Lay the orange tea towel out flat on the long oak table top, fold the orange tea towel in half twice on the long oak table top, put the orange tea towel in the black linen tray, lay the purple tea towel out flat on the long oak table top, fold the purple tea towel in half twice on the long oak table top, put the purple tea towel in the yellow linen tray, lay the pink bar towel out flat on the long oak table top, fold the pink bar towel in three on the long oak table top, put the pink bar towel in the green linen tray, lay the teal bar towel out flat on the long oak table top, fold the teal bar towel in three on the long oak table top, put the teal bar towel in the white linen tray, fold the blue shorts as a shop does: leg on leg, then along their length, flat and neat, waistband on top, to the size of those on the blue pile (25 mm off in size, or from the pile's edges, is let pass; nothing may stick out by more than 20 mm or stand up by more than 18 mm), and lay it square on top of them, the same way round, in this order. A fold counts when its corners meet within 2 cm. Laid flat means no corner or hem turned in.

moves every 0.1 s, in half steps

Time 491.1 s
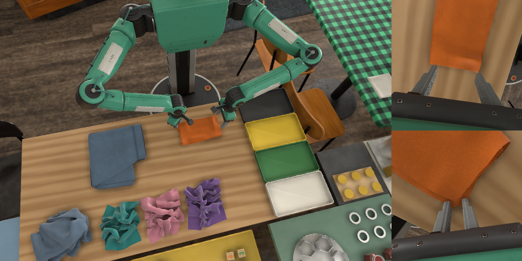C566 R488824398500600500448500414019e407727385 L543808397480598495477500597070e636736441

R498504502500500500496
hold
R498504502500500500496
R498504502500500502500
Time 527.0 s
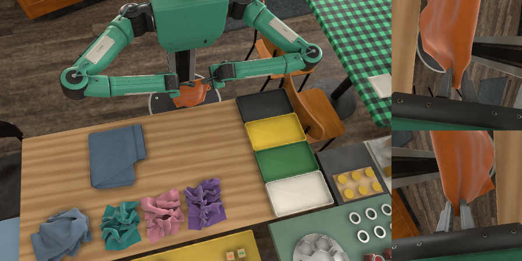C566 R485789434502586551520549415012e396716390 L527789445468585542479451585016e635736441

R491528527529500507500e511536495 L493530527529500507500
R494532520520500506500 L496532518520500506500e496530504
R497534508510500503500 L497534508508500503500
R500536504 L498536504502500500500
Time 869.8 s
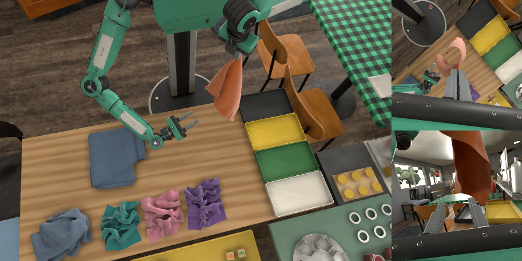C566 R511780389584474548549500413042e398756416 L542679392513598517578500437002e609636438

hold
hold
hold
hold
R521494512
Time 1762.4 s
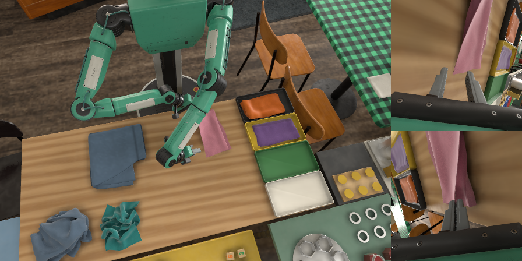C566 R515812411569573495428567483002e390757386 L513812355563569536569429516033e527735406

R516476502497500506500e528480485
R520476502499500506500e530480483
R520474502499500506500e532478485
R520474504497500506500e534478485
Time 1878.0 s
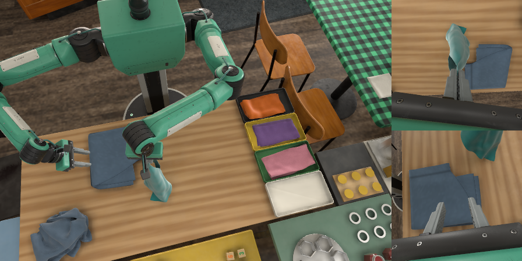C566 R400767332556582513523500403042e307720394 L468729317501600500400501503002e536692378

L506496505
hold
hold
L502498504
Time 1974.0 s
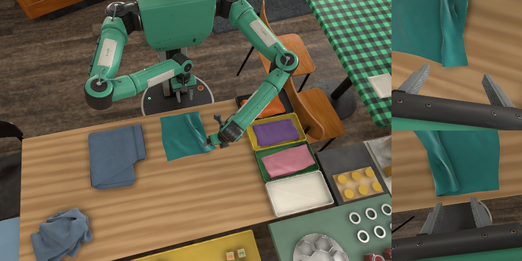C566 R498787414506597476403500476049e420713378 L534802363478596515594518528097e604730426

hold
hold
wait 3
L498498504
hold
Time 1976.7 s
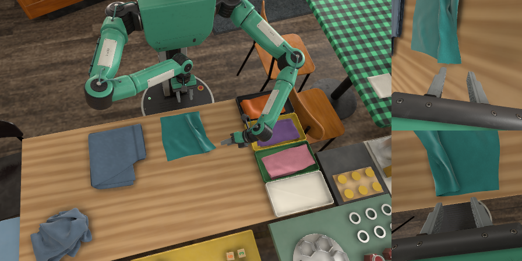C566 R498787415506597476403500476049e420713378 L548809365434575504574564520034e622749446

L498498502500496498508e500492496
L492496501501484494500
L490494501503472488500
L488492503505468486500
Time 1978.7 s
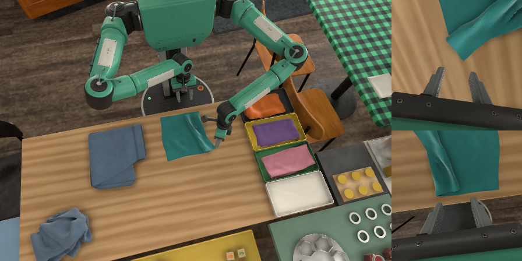C566 R498787414506597476403500476049e420713378 L539806366493597475526525593046e615726434

L493504505509468493500
L495506506511468493500
L493508507511468495500e468498475
L493508507511468495500
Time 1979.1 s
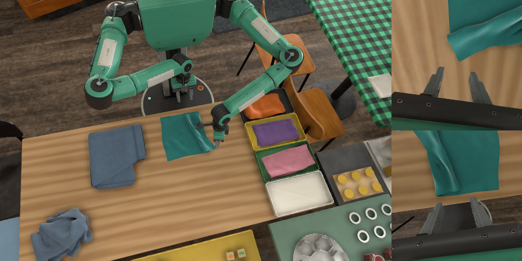C566 R498787414506597476403500476049e420712378 L538808367503598483504517598046e609726429

L493506507511468495500
L493506509511468495500
L493506509509468493500
L491506509509468493500
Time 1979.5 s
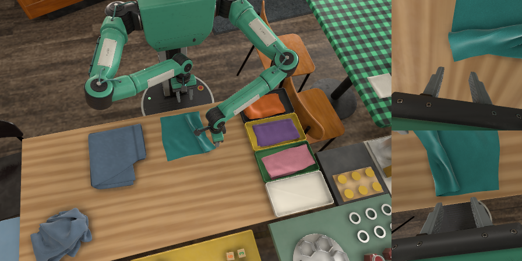C566 R498787414506597476403500476049e420712378 L536809368510599492480510597046e604727425

L491506509511468495500
L493506507511468495500
L493506507511468495500
L493504507511468495500
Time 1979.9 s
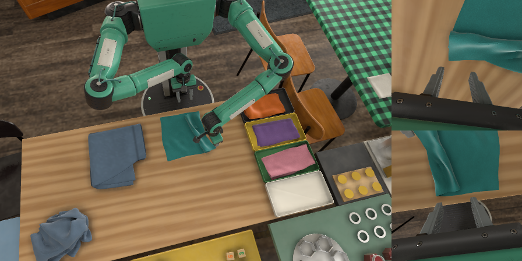C566 R498787414506597476403500476049e420712378 L535811370514599503457504590046e599728422

L491504507509468495500
L491504507509468493500
L493512507509472495500
L495536506
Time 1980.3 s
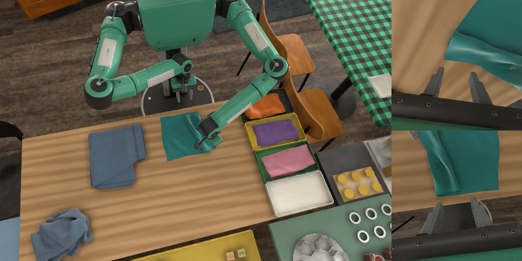C566 R498787414506597476403500476049e420712378 L533814371517598512439500579046e594731420

L499548506502496500500
L502532504
hold
hold
hold
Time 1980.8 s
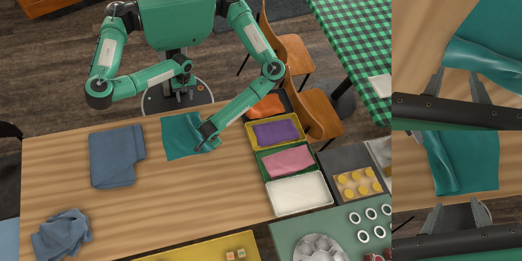C566 R498787414506597476403500476049e420712378 L533820371516598513439500579046e593735420

hold
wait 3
L502502504500500500496
L501510506
L501514508
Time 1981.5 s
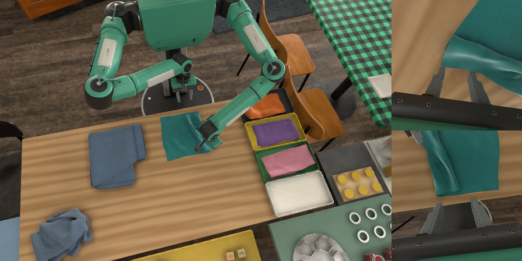C566 R498787414506597476403500476049e420712378 L534821371516598513439500579042e593735420

L501514508
L499512506
L500510504
L500510502
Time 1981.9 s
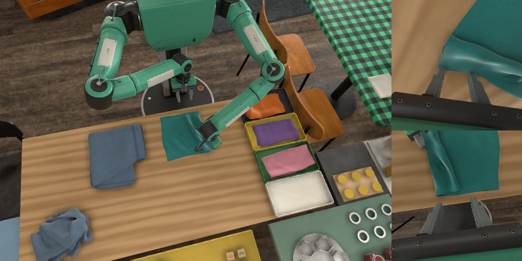C566 R498787414506597476403500476049e420712378 L534824372516598513439500579042e593737420

L500510500
hold
hold
hold
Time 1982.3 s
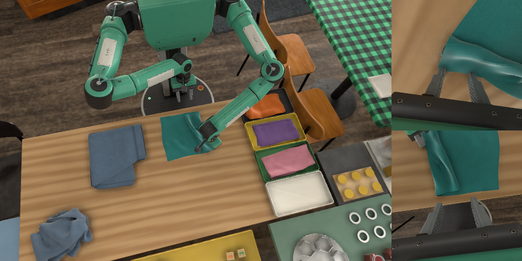C566 R498787415506597475403500476049e420712378 L534824372516598513439499579042e592737420

L500508502498500498497
L500508502498500498496
hold
L502508500500500500497
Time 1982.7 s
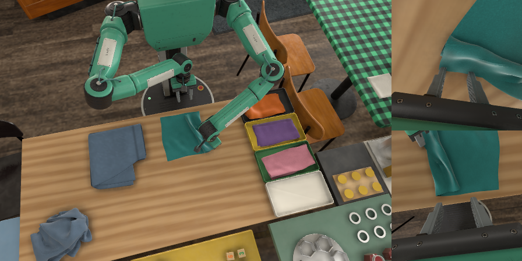C566 R498787415506597475403500476049e420712378 L534824372517598513439500579036e592737420

hold
L502508502498500500497
hold
L502508502498500498497
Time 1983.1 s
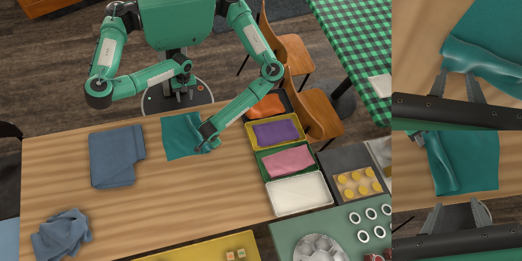C566 R498787415506597476403500476049e420712378 L534824372516598513439500579031e593737420

hold
L502508502500500498497
hold
L502508500498500500497
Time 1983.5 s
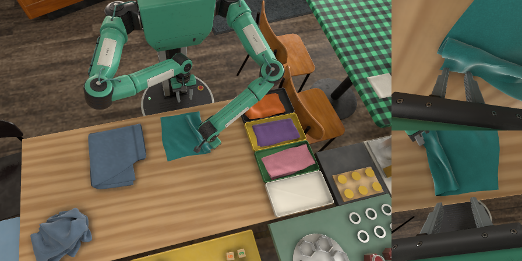C566 R498787415506597475403500476049e420712378 L533824372517598513439500579026e592737420

hold
L502508502500500500497
hold
L502508502498500498497
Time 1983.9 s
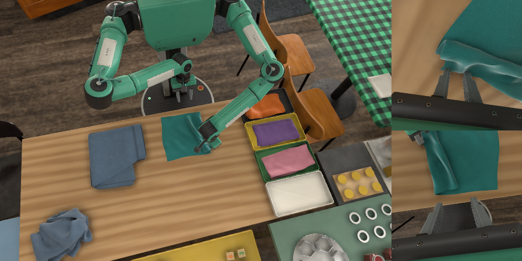C566 R498787415506597476403500476049e420712378 L534824372516598513439499579022e592738420

hold
L502508502500500498497
hold
L502508502500500500497
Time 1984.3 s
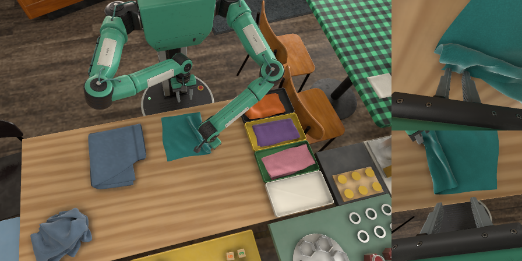C566 R498787415506597475403500476049e420712378 L534824372517598513439500579018e592737420

hold
hold
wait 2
L502508502498500498493
hold
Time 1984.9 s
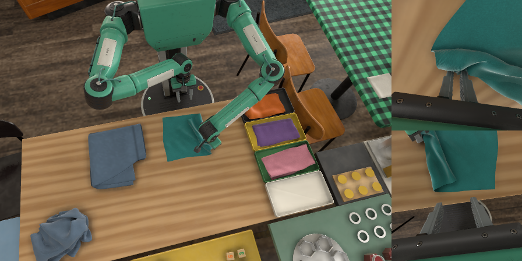C566 R498787415506597476403500476049e420712378 L534824372517598513439500579012e592737420

L502508504500500500495
hold
L502508502500500500497
hold
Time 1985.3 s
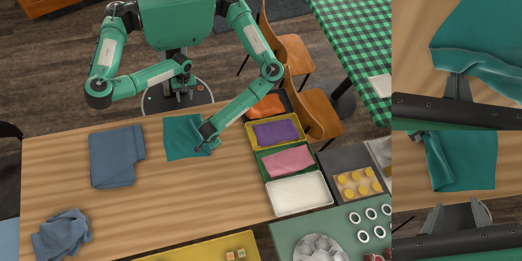C566 R498787415506597476403500476049e420712378 L534824372516598513439500579003e592737420

L502508502500500498497
L502506504
L502498504500502500500
L502490504500506500504
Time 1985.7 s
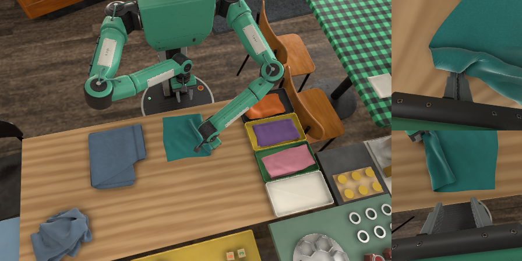C566 R498787414506597476403500476049e420712378 L534824372517598513439500579002e592737420

L502480504500508500500
L502476504500506500500
L500476504500506500500
L500476504500508500500
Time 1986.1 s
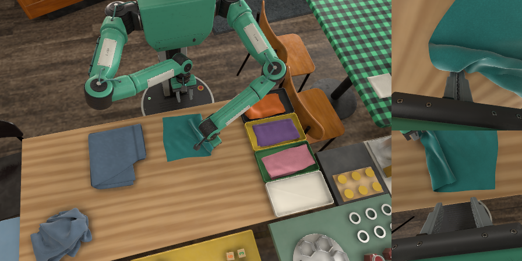C566 R498787415506597476403500476049e420712378 L534820373517598512443500582002e594735420

L498476504498508502500
L495476506498508502500
L495478506500510502500
L496476504500510504500
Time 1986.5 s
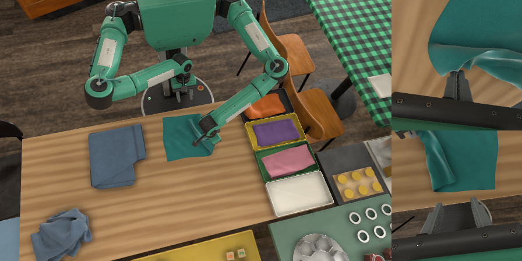C566 R498787414506597476403500476049e420712378 L533815373517598510449500586002e595732420

L494476503498508504500
L494476503498508504500
L496476504498510504500
L495474506498510504500
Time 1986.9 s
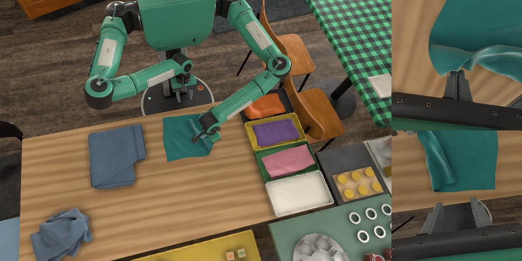C566 R498787414506597476403500476049e420712378 L532810374515599507455500589002e597729421

L493476505500510504500
L493476505500508502500
L496484504500504502500
hold
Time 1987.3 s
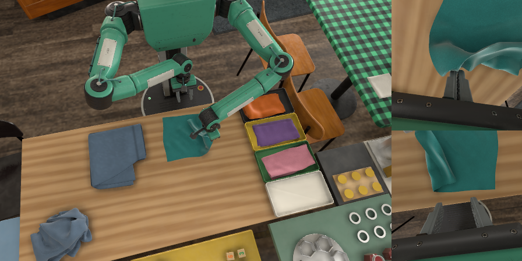C566 R498787414506597476403500476049e420712378 L531806374513599506460500592002e598727422

hold
hold
L500498502498502500500
hold
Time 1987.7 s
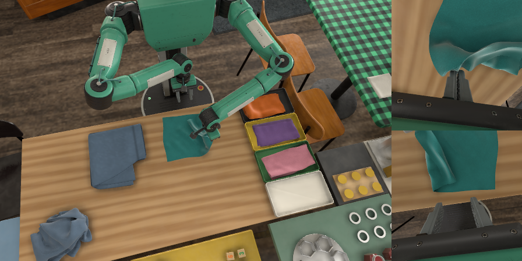C566 R498787414506597476403500476049e420712378 L531806374513599505461500592002e598727422

R506498505498500504493 L502494500
R517500510497500510500 L504484498500502504500
R525500513497500512493 L506476497497504508500e513488507
R527500513497500514500 L508474497497504508500e513484507
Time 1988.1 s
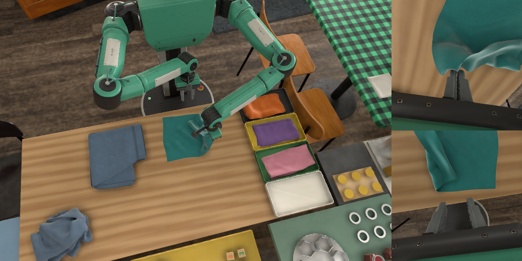C566 R502787416499596474403493476037e428712378 L532803373510599504462500593002e600726423

R525500513497500514497 L506474499497506506500e513488507
R525500513497500514500 L506474497497506506500
R525498513497500514500 L506474497497504508500
R527496513497500514500 L506472497497504508500
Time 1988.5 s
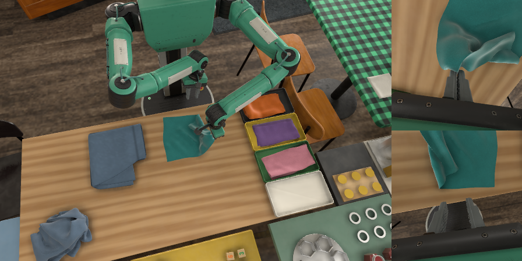C566 R508787418489595472404482477034e441711379 L534797372505600502466500594002e604723425

R527498515497500514500 L506474497497504508500
R525498514497500512500 L506472497497504506500
R525500511497500512500 L506474499498504504500
R525504507497500512500 L506480501498504502500
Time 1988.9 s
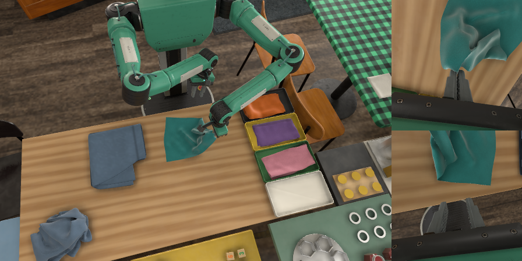C566 R514787420480593470407472477034e453711382 L536792372501600500469500595002e607721427

R526508505497500512500 L506482503500504502500
R528510503497500510500 L506482503500504500500
R530510503497500510500 L506482503
R528510503497500512500 L506482503500502500500
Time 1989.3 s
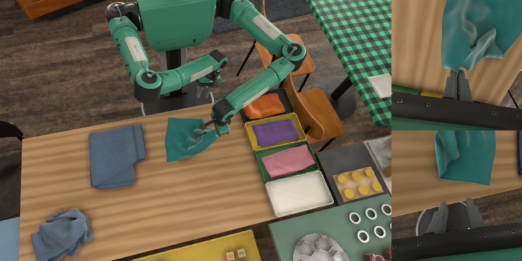C566 R520790421472590468409464478034e463712385 L537789372500600500471500596002e609720429

R528510505497500512500 L506482503500504500500
R528510505497500510500 L508482503
R528510505497498510500 L506482503500502500500
R528510503497498510500 L506482501500504500500
